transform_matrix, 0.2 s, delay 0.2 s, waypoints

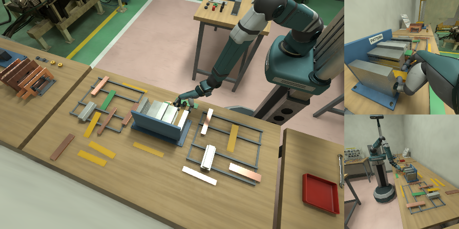R 488 456 69, 0 70 -71, 100 2 3, 11, tips 17 29 107, 18 64 108, 7 45 63. Base. Camera 355 898 842, 19 -46 -87, -93 -38 -1
matrix: -0.038 0.999 0.004 0.488 0.714 0.024 0.699 0.456 0.699 0.030 -0.715 0.069; gripper: 0.011; thumb: 0.017 0.029 0.107; index: 0.018 0.064 0.108; middle: 0.007 0.045 0.063
base: 0.000 0.000 0.000

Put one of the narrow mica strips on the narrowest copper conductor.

matrix: 0.011 0.999 -0.031 0.488 0.737 0.013 0.676 0.456 0.676 -0.030 -0.737 0.057; gripper: 0.000; thumb: 0.018 0.034 0.104; index: 0.019 0.058 0.105
base: -0.001 0.000 0.000
